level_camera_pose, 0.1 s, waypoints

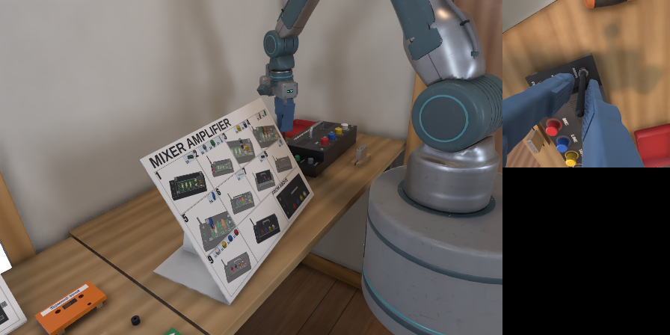R 76 346 1003, 0 100 0, -30 0 95, 17. Base. Camera 1282, -3 43 90, 100 7 0
R519587501500600500470500595017 B500500500

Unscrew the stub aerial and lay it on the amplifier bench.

R519587501500600500514500599018
